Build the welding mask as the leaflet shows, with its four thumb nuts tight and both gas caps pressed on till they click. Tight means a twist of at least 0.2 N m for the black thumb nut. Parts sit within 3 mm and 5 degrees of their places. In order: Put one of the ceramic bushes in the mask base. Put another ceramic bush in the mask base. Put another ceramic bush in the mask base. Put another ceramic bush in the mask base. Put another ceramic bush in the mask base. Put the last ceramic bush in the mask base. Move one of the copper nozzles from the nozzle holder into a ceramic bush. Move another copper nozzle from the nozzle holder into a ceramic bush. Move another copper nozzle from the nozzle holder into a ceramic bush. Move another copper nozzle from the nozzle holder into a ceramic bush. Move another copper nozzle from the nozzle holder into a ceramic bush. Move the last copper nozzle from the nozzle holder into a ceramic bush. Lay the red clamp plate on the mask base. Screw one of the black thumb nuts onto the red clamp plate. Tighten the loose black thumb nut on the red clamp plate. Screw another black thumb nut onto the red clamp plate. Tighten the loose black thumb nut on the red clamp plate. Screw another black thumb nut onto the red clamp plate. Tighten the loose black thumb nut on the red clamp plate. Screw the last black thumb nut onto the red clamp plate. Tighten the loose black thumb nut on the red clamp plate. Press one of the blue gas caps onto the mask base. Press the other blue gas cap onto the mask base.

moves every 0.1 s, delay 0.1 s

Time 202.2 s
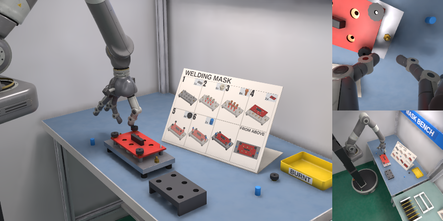C521 R455648610500600499420500560032t500473675i530625657m500528678r470624657e417492580

R516500483t500497501
R507501479t500496501
R499501478t500495501
R495501485
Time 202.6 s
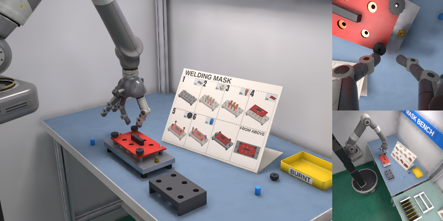C521 R463648606500600500419500559032t500473675i530625657m500528678r470624657e421493577

Rt500496501
hold
hold
R492500495t500499501
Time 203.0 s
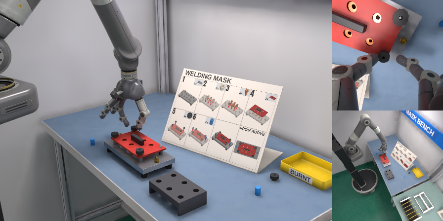C521 R462648602500600500419500559037t500468676i530625657m500528678r470624657e421493575

R483500493t500500501
R479500499
R480500509t500503500
R488501518t500504499
